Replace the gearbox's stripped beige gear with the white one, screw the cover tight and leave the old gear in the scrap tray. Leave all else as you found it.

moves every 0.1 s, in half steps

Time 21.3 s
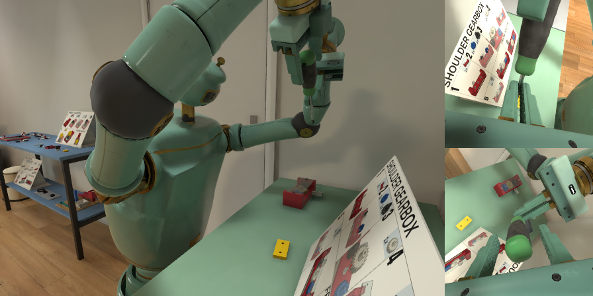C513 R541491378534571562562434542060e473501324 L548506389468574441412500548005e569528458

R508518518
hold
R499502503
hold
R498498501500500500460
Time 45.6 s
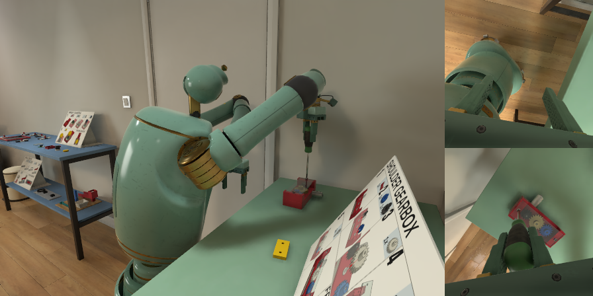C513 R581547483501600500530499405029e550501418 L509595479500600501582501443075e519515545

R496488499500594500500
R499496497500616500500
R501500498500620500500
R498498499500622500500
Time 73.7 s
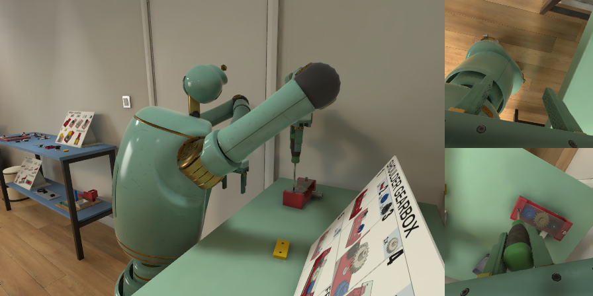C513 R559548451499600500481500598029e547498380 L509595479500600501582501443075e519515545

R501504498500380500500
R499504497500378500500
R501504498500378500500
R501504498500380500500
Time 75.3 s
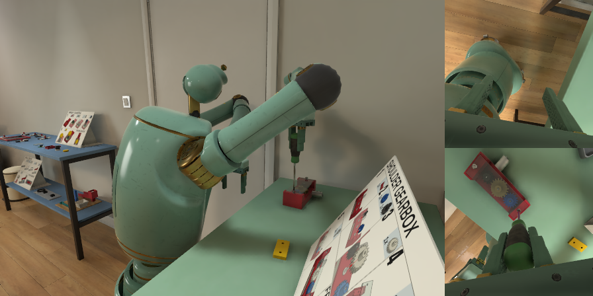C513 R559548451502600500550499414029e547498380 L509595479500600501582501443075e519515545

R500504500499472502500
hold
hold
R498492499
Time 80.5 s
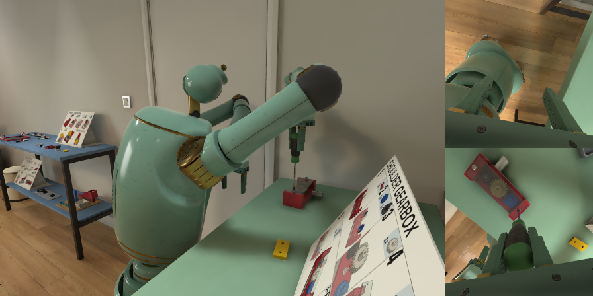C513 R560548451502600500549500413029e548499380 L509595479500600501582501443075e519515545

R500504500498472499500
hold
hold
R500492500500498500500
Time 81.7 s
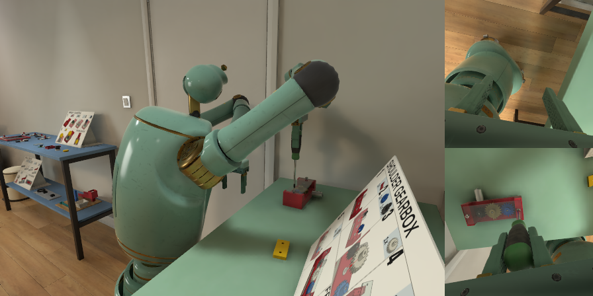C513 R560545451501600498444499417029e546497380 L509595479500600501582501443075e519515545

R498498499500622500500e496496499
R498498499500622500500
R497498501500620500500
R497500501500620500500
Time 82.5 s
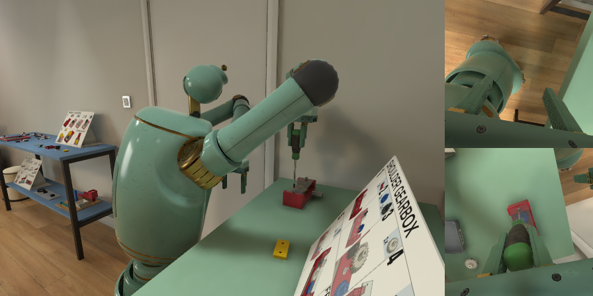C513 R559545451498600500432499573029e546497380 L509595479500600501582501443075e519515545

R499498502500620500500
R499498502498620499500
R497498501498622499500
R497498501500622500500e496496499
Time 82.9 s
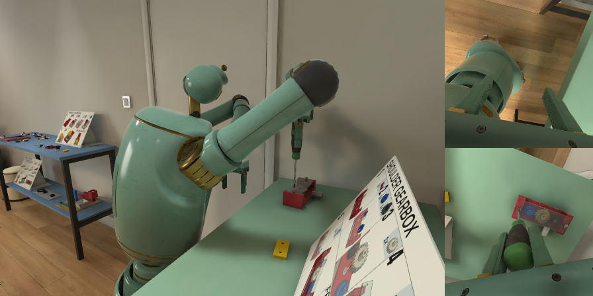C513 R559545451499600500514500599029e546497380 L509595479500600501582501443075e519515545

R500500500500620500500
R500502500500610500500
R499506502500590500500
R499514502500554500500
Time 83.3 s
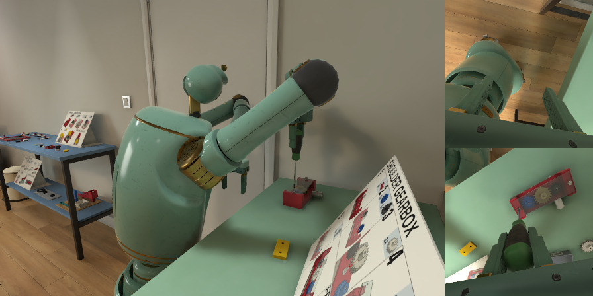C513 R559546451500600501580499560029e546497380 L509595479500600501582501443075e519515545

R498520499500512500500
R498514499500454500500
R499504497500408500500
R499504497500384500500e500500500
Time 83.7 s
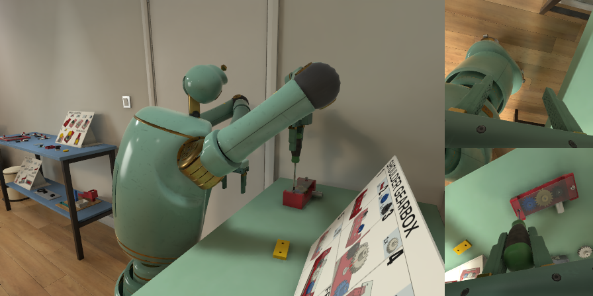C513 R559548451500600501563499578029e547498379 L509595479500600501582501443075e519515545

R499504497500380500500
R499504497498380499500
R499504497498378499500
R499504497500380500500
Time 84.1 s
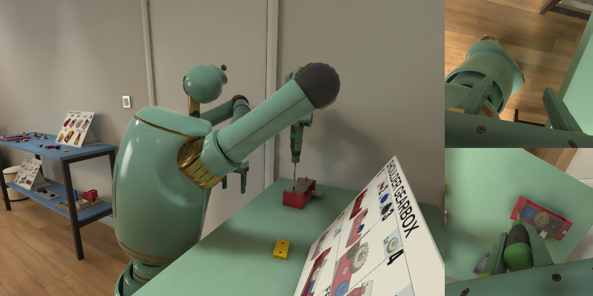C513 R559548451499600500481500598029e547498380 L509595479500600501582501443075e519515545

R499504497500380500500
R501504498500380500500
R501504498500378500500e499498502
R501504498500378500500
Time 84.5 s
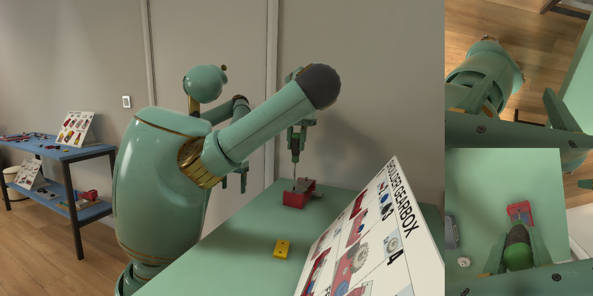C513 R559548451499600499413500549029e547498380 L509595479500600501582501443075e519515545

R501504498500378500500
R501504498500380500500
R503504499500380500500
R500504500498380499500
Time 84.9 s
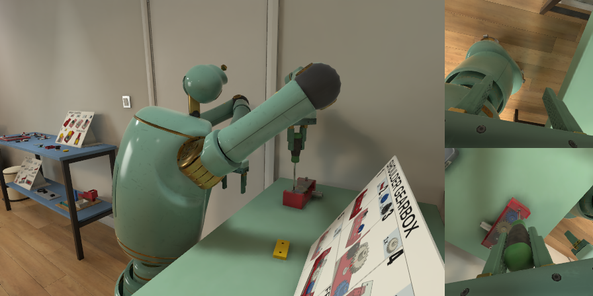C513 R559548451500600499407500464029e547498380 L509595479500600501582501443075e519515545

R500504500498378499500
R500504500500378500500
R502504501499378502500e498498499
R500504500500380500500
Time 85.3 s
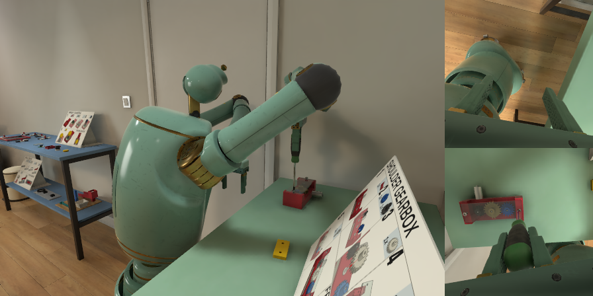C513 R560548451501600499468500405029e547498380 L509595479500600501582501443075e519515545

R499504502498380499500
R500504500498378499500
R500504500500386500500
R500504500500428500500
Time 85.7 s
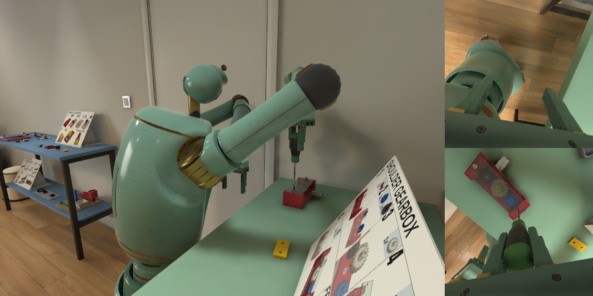C513 R560548451501600500550500413029e547499380 L509595479500600501582501443075e519515545

hold
R500504500498494499500
hold
hold
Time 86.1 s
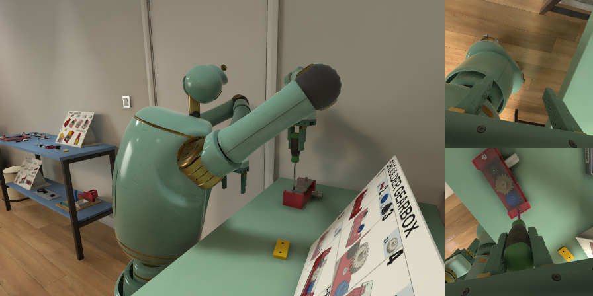C513 R560548451502600500560499420029e547499380 L509595479500600501582501443075e519515545

R501490498
R501480498500508500500
R498480499500550500500
R496490499500594500500
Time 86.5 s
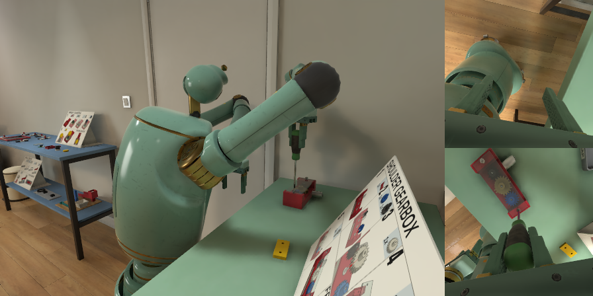C513 R560545451501600500548499412029e546497380 L509595479500600501582501443075e519515545

R498496499500616500500e494492504
R499498497500620500500
R499498497500620500500
R498498499500622500500
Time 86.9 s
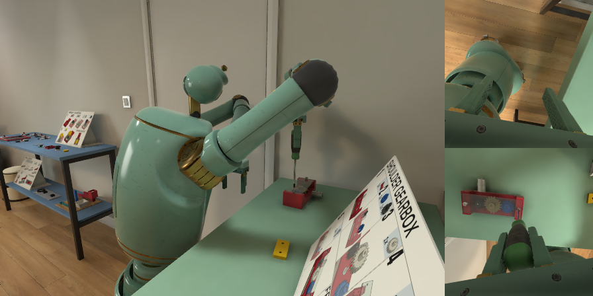C513 R560545451501600499464499407029e546496380 L509595479500600501582501443075e519515545

R498498499500622500500
R498498499500620500500
R498498499500622500500e497496497
R496500499500622500500
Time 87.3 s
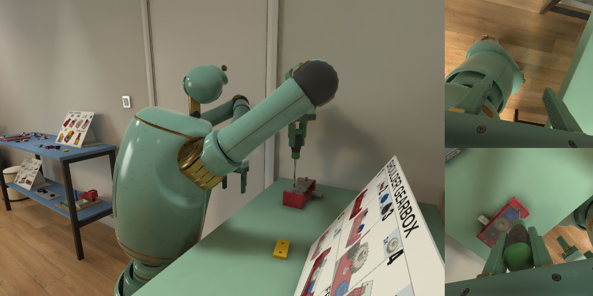C513 R560545451500600498405499470029e546496381 L509595479500600501582501443075e519515545

R496500500500622500500
R497500501500622500500
R497498501500620500500
R497498501500616500500e494494498
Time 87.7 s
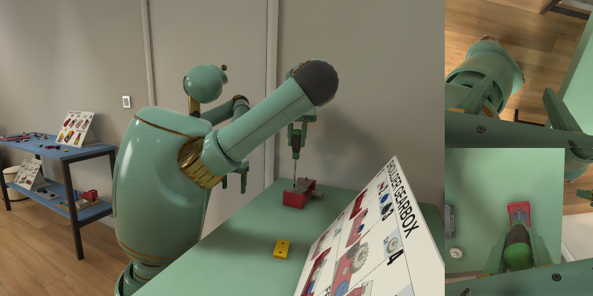C513 R559545451499600499417499555029e546497380 L509595479500600501582501443075e519515545

R498500499500584500500
R498504499500546500500
R498514499500520500500
R498520499500500500500
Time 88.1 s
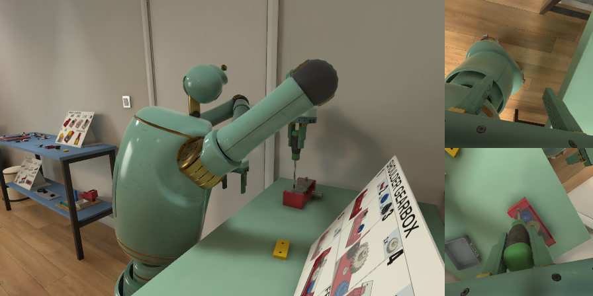C513 R559546451499600500447499585029e546496380 L509595479500600501582501443075e519515545

R498514499500456500500
R499504497500414500500
R501504498498394499500
R501504498500390500500
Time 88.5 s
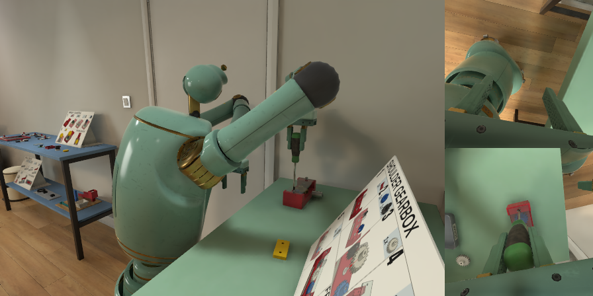C513 R559548451499600499412500548029e546497380 L509595479500600501582501443075e519515545

R501504498500390500500
R501504498500390500500
R500504500498388499500
R502504501498388499500e499496504
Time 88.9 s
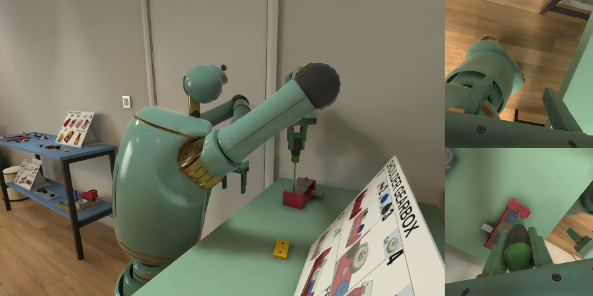C513 R559548451500600499404500471029e547498380 L509595479500600501582501443075e519515545

R502504501500388500500
R501504498500390500500
R500504500500390500500
R502504501498390499500
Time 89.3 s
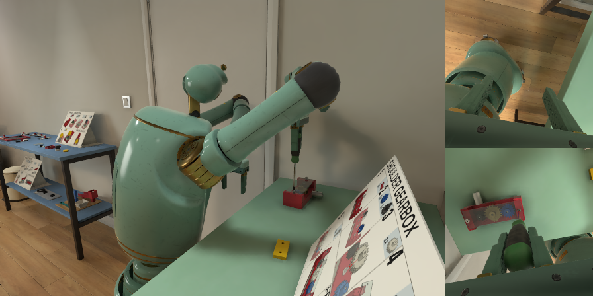C513 R559548451501600499455500411029e547498380 L509595479500600501582501443075e519515545

R502504501498390499500
R500504500500396500500
R500504500500434500500
R500504500500474500500
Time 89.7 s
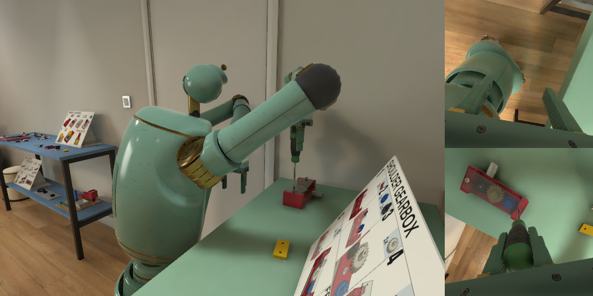C513 R560548451501600500520500402029e547498380 L509595479500600501582501443075e519515545

hold
hold
R500492500 L512478492
R500480500 L526456484
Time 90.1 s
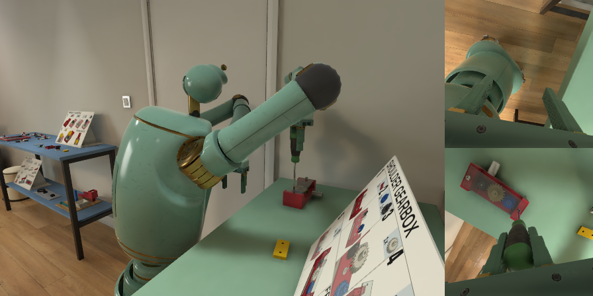C513 R560547451501600500522500402029e547498380 L510593478500600501582501443075e519514545

R498468499 L547436480
R498458499 L567428477
R506442496498506499500 L588438483
R516428487498516499500e483478506 L605454490
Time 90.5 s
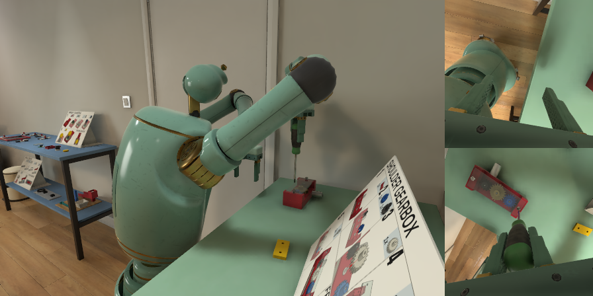C513 R560539451501600500521499402029e544494381 L523580474499600501582501443075e516508544

R543426467500542500500 L614466495
R570430448502568501500 L617468497
R584432439502582501500 L619468497
R582436440500582500500 L617468498499500497500
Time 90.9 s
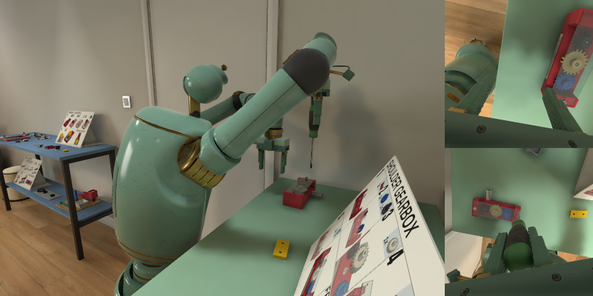C513 R573524442500600500478500402029e540490380 L548572473499600501582501443075e520511539

R566448453498566499500 L617468498
R545464466498546499500 L612470499
R524480482498524499500 L589478498
L558486499
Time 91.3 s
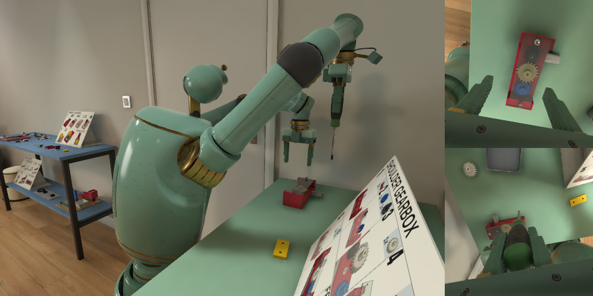C513 R584516434499600500445500416029e539487384 L570566472498600500582501443075e524515528

L530492501
hold
hold
hold
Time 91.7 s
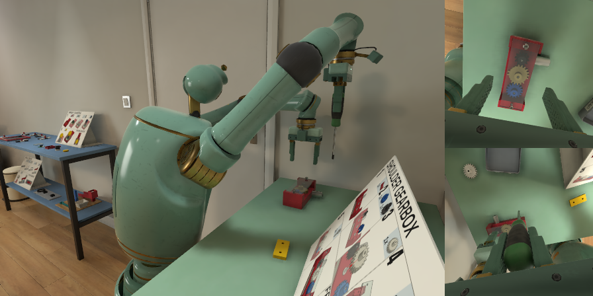C513 R583515434500600500445500417029e538487384 L574565472499600500582500443075e525515525

L492516486
L483534472
L473556453
L468570445501498498500
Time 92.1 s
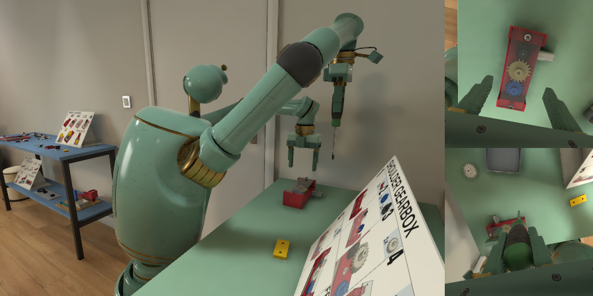C513 R584515434500600500445500416029e538487384 L571572467500600500582500443075e526518523

L471572452
L481562471e509526488
L490544487e506520496
L495528496e502510501
